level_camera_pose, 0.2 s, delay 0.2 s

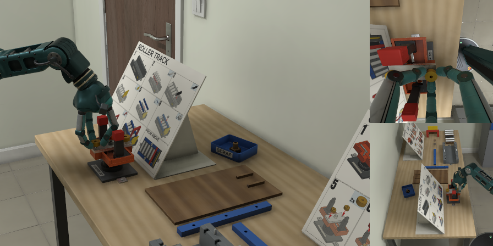R -227 550 1202, 0 100 0, -100 0 6, 24, tips 0 -21 152, 17 10 152, -17 10 153. Base. Camera 646, 0 38 92, 100 -1 0
R443638550500600500400500506024t500500500i500500500m500500500 B500500500

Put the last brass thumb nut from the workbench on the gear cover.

R443638550499600500424499435030t500498499i503502499m496502500
